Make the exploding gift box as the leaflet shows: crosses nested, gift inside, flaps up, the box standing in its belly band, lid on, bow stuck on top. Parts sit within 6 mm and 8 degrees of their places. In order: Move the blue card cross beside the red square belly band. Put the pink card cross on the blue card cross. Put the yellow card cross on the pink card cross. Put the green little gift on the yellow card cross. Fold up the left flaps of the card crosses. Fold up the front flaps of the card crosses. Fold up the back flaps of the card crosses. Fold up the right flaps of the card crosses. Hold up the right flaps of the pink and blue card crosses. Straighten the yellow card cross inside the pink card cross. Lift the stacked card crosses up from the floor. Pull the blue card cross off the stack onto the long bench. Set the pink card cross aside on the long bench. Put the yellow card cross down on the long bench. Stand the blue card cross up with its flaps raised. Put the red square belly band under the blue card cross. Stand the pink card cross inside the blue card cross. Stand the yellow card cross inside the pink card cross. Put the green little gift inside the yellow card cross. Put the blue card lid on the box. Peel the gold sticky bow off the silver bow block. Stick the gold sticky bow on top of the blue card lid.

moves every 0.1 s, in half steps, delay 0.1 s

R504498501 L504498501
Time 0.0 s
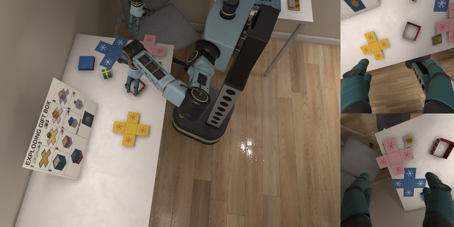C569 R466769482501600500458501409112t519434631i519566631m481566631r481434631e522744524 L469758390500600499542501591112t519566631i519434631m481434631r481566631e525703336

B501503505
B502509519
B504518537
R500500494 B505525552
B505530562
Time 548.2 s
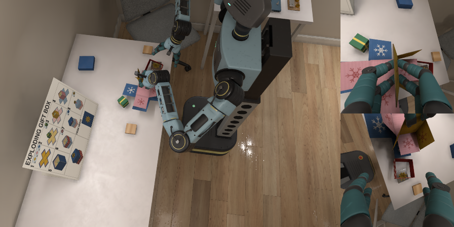C569 R501792443466594490412472537112t519434631i519566631m481566631r481434631e528722522 L471799412458583538527472592000t518506628i519495629m481497630r481507629e518762318

hold
Lt500483490i501527482m501533475r501463467
hold
hold
hold
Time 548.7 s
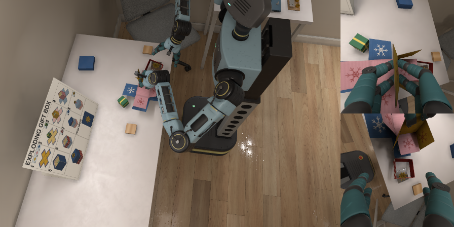C569 R501792443466594490412472537112t519434631i519566631m481566631r481434631e528722522 L471799412458583538527472592000t518506628i519495629m481497630r481507629e518762318

hold
hold
hold
hold
hold
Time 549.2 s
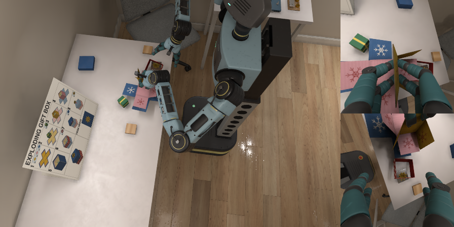C569 R501792443466594490412472537112t519434631i519566631m481566631r481434631e528722522 L471799412458583538527472592000t518506628i519495629m481497630r481507629e518762318

hold
hold
hold
Li501527482m501533474r501464468
hold
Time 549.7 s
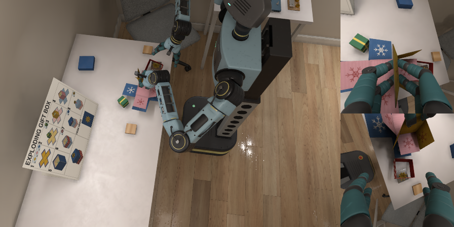C569 R501792443466594490412472537112t519434631i519566631m481566631r481434631e528722522 L471799412458583538527472592000t518506628i519495629m481497630r481507629e518762318

hold
hold
hold
hold
hold
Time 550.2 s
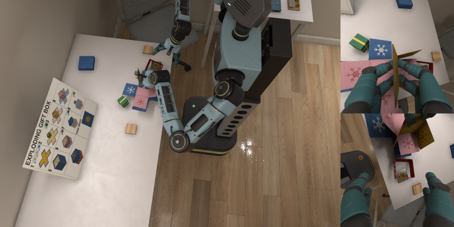C569 R501792443466594490412472537112t519434631i519566631m481566631r481434631e528722522 L471799412458583538527472592000t518506628i519495629m481497630r481507629e518762318

hold
hold
hold
hold
Li501527482m501534473r501464469
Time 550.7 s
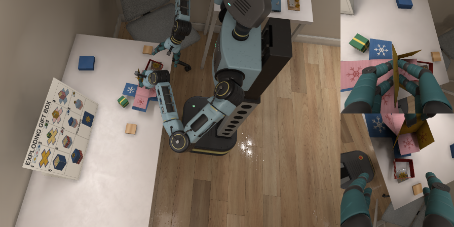C569 R501792443466594490412472537112t519434631i519566631m481566631r481434631e528722522 L471798412458583538527472592000t518506628i519495629m481497630r481507629e518762318

hold
hold
hold
hold
hold
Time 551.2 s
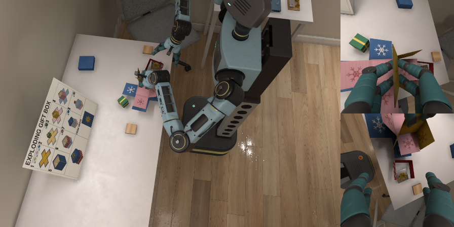C569 R501792443466594490412472537112t519434631i519566631m481566631r481434631e528722522 L471799412458583538527472592000t518506628i519495629m481497630r481507629e518762318

hold
hold
hold
hold
hold
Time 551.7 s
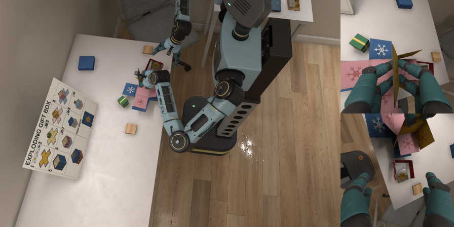C569 R501792443466594490412472537112t519434631i519566631m481566631r481434631e528722522 L471798412458583538527472592000t518506628i519495629m481497630r481507629e518762318

hold
hold
hold
hold
Lt500483491i501527482m501534472r501464470
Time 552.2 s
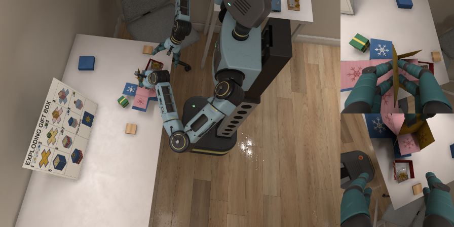C569 R501792443466594490412472537112t519434631i519566631m481566631r481434631e528722522 L471799412458583538527472592000t518506628i519495629m481497630r481507629e518762318

hold
hold
hold
hold
R505502496502500501500 Lt500489495i501517490m501523485r500476484
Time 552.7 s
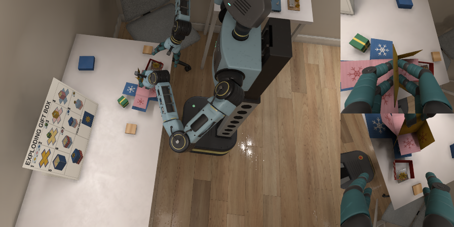C569 R501792443466594490412472537112t519434631i519566631m481566631r481434631e528722522 L471799412458583538527472592000t518506628i519495629m481497630r481507629e518762318

R508504491503500502500e487494487 Lt500498499i500503499m500504498r500495498
R514506483505498503500 Lt500502500i500498500m500498500r500502500
R518506476508498505500 L501496498t500504500i500497500m500497500r500504500
R520506473508496505500 L499488497t500508501i500492500m500489500r500508500
R521508471510496507500 L497474493t500524502i500477501m500473500r500523501
